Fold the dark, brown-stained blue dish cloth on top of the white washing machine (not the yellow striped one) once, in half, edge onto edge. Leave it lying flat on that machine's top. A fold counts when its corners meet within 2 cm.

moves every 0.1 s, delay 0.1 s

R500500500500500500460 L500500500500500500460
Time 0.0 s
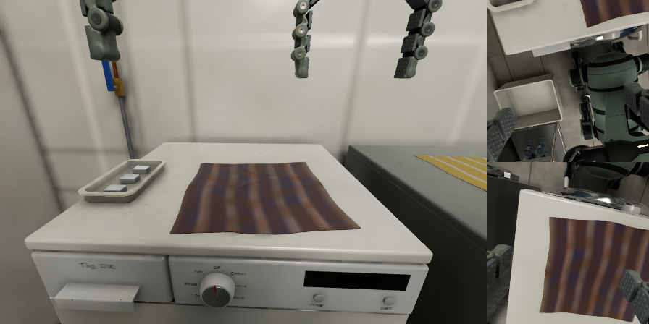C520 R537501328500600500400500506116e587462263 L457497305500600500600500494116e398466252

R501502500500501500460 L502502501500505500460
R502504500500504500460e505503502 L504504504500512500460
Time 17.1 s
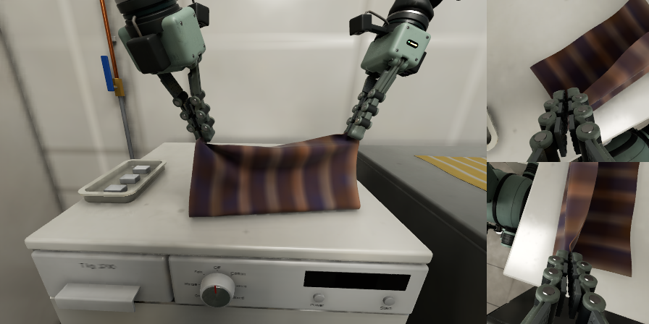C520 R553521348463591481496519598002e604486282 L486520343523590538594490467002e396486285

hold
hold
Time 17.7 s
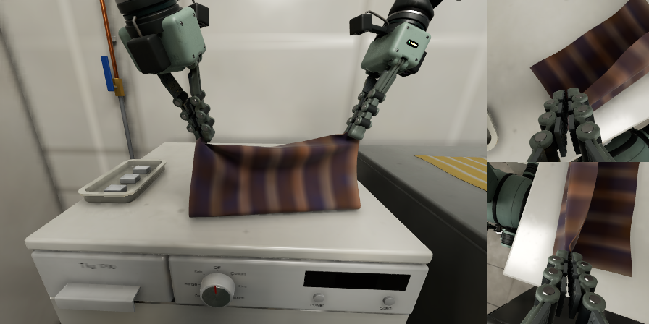C520 R553521348463591481496519598002e604486282 L486520343523590538594490467002e397486285

R500510512494508502500 L498507511501499500500
R501513516493510503500 L497511514501498501500
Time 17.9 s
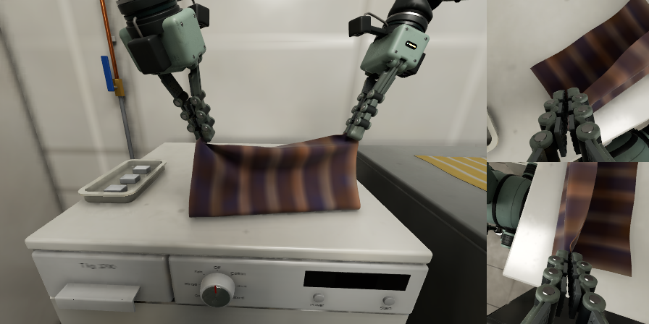C520 R553523350461590480500522598002e602487285 L486521344523590538594490467002e397486286

R501513516492511504500e493509513 L497512515
R500513515491512504500 L498511515501498500500
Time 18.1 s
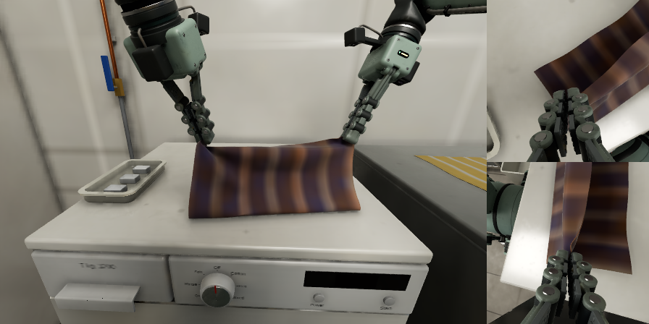C520 R553526354457587478507528596002e601489288 L485524347521590539594491468002e397487287

R499513515490513503500 L497512515501497501500
R500514515489513502500 L498513515500497501500e504505508
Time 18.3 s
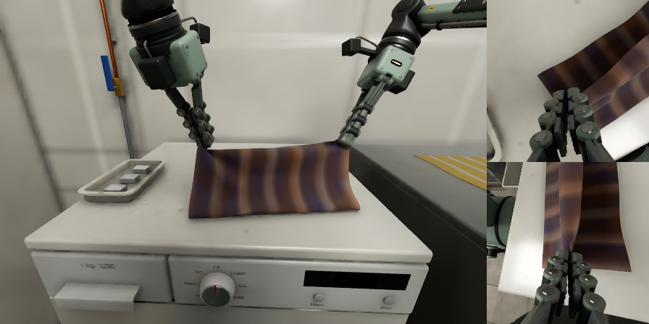C520 R553528357452584475515536592002e599492291 L484526351521589540595492470002e398487288

R499516516488513502500 L498514516500497501500e504506510
R499519517488513502500 L498519518500496501500
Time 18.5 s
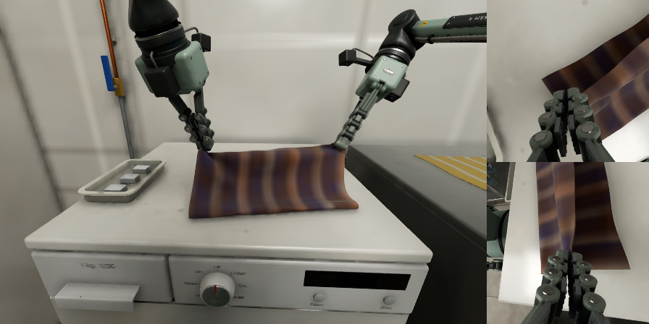C520 R553531361448581473524544587002e597495295 L484529354519590540596492472002e399489291

R499522518489512502500 L498523519500496501500
R499524518490510502500 L497526518499497502500
